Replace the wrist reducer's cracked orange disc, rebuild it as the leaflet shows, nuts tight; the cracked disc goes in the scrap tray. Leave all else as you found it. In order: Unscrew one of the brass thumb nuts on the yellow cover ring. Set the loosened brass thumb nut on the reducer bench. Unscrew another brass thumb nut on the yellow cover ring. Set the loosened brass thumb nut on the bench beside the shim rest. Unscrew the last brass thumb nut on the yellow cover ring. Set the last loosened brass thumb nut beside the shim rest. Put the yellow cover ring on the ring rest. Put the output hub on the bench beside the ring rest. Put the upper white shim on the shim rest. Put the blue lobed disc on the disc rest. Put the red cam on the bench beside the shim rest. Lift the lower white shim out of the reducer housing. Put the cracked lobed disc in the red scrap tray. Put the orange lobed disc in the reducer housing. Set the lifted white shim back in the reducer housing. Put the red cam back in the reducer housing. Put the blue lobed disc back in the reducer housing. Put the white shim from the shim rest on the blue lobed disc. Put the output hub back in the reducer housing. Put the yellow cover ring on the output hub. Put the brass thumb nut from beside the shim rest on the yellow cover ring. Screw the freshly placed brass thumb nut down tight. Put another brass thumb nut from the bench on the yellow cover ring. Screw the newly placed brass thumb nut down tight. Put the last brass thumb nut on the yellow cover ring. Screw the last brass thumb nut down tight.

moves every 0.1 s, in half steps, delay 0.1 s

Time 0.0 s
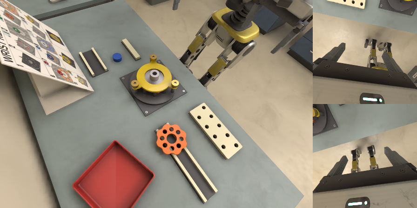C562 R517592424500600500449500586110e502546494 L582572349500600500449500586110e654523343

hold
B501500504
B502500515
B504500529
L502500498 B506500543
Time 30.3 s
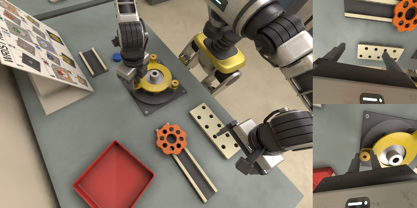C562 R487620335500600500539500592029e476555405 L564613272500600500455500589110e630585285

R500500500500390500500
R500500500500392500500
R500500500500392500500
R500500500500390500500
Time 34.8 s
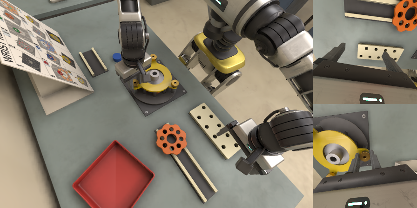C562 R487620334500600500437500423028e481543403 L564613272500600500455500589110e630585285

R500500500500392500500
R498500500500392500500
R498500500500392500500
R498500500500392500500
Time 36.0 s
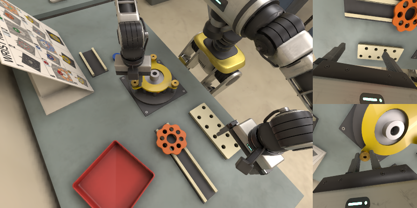C562 R487620335500600500597500524028e476553405 L564613272500600500455500589110e630585285

R500500498500390500500
R500500498500390500500
R502500498500392500500
R502500498500392500500
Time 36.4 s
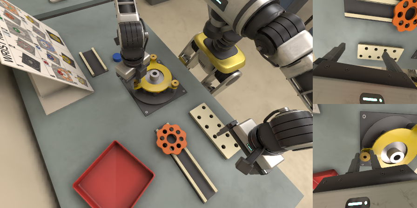C562 R486620335500600500548500588028e476556405 L564613272500600500455500589110e630585285

R502500500500390500500
R502500500500390498500
R502500500500392498500
R502500500500400500500
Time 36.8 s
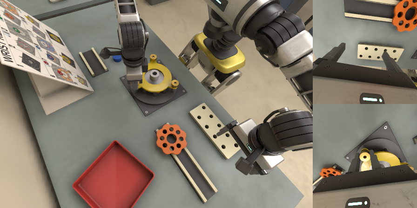C562 R486620335500600500467500594028e476558405 L564613272500600500455500589110e630585285

R502498500500436500500
R500494500
hold
hold
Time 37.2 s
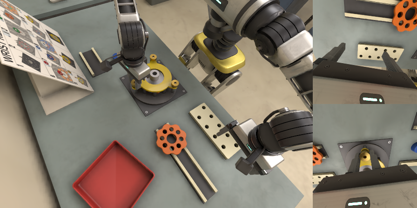C562 R486620335500600500434500575028e476558406 L564613272500600500455500589110e630585285

hold
R500486500500502500500
R500470500500510500500e504474501
R492468498500536500500e504474501
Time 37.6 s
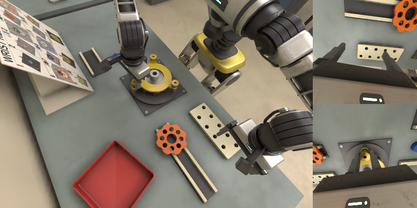C562 R487617335500600500435500576028e476555406 L564613272500600500455500589110e630585285

R480474497500564500500
R466482494500582500500
R457488492500592500500
R451498491500594500500
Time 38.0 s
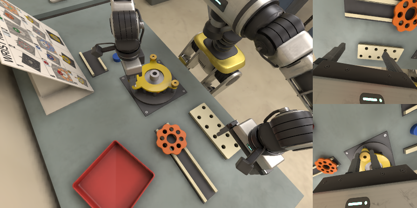C562 R481612334500600500481500598028e477553405 L564613272500600500455500589110e630585285

R450506493500594500500
R460518495500596500500
R470528495500596502500
R481538496500594502500
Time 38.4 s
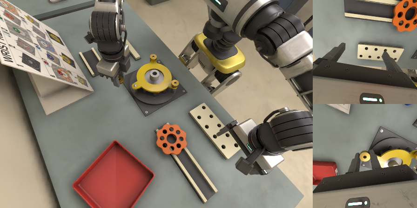C562 R471615332501600500552499585028e477555403 L564613272500600500455500589110e630585285

R488546497500594500500
R494548499500588500500
R498546500500576500500
R500542500500552502500
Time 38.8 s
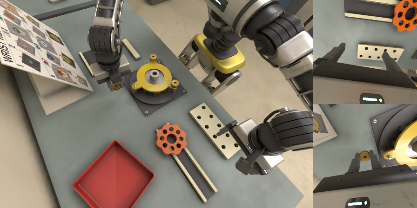C562 R469625332501600500594499533028e477560402 L564613272500600500455500589110e630585285

R500540502500530502500
R500540500
R500540500
R502532500500500500500
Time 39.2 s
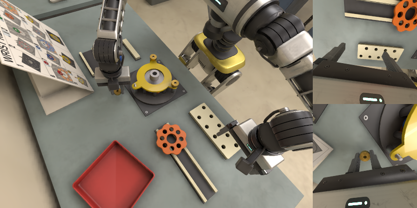C562 R469634332500600500599500514028e478564402 L564613272500600500455500589110e630585285

R502522500
R500510500
hold
R500500500
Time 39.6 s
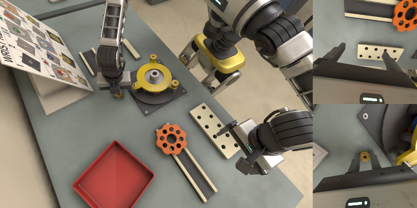C562 R469638332500600500599500513028e478566401 L564613272500600500455500589110e630585285

hold
R500500500500500500515
hold
hold
hold
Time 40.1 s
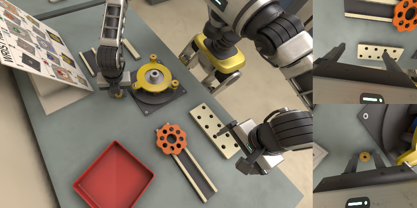C562 R469638332500600500599500513043e478566401 L564613272500600500455500589110e630585285

R500496500
R500478500
R500458500500504500500
R500444500500522500500e499462506
R502438500500546498500e501456504
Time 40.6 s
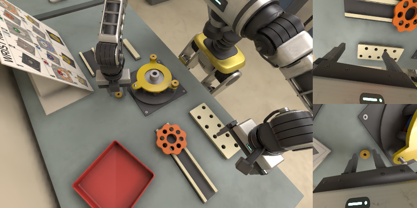C562 R469632332500600500600500510043e477561402 L564613272500600500455500589110e630585285

R508426500500568500500
R522420501500582500500
R548438505500590500500
R574466507500590500500
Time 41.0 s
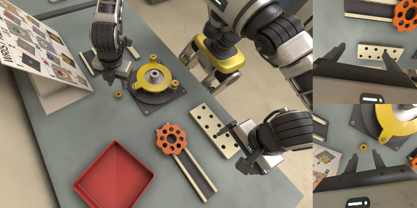C562 R473616332500600499590500457043e478550404 L564613272500600500455500589110e630585285

R590486508500588500500
R599496508500586498500
R601502509500584498500
R598502510500582500500
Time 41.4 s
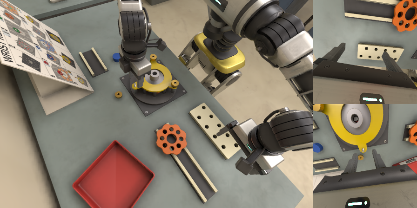C562 R493613334500600500545500410043e481543403 L564613272500600500455500589110e630585285

R598500510500582500500
R597500508500580498500
R587500507500572498500
R572500506500562500500
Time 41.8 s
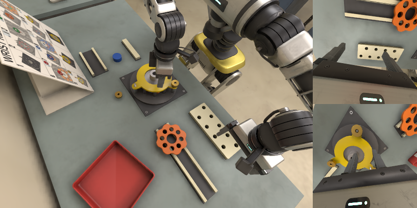C562 R515613336500600500486500401043e488535398 L564613272500600500455500589110e630585285

R554500506500546500500
R536500504500530498500
R516500502500514498500
R504500499500504500500
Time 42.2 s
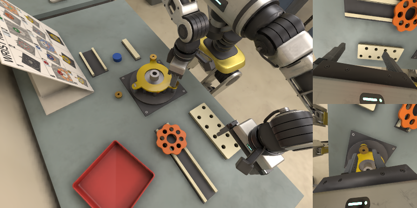C562 R525613337500600500456500410043e492532396 L564613272500600500455500589110e630585285

hold
R500500500
hold
hold
R500514500498508500500
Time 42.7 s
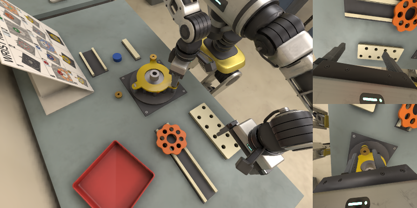C562 R526613337499600500455500411043e493532395 L564613272500600500455500589110e630585285

R500526500498516498500
R500528500500512498500
R500526500
R500522500
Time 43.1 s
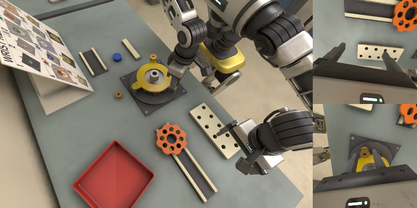C562 R525619337500600500448500414043e492535394 L564613272500600500455500589110e630585285

R500518500
R500510500
hold
hold
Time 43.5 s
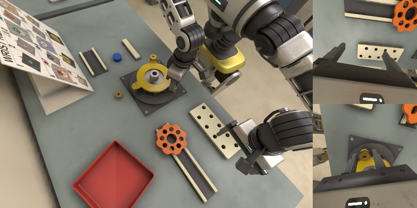C562 R526621337500600500448500414043e492536393 L564613272500600500455500589110e630585285

R500500500500500500460
R500500500500500500460
R500500500500500502471
hold
